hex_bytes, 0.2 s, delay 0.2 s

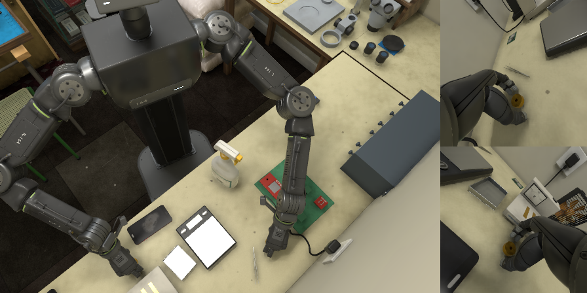R -282 1069 88, 0 100 0, 67 0 -75, 44, tips 13 11 104, 20 67 105, 5 67 106, -8 34 55, -18 33 50. L 165 1068 154, 0 100 0, 31 0 95, 44, tips 13 -11 104, 20 -68 105, 5 -67 105, -8 -34 56, -18 -33 50. Base. Camera 1903, 0 90 43, 100 0 0

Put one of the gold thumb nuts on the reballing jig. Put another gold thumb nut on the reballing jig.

8008008008008008008FC7FE8448008007BE8008007B47F38008008008008008008008008008008008008C27FE7BF800800842800800834801800800800800800800800800800
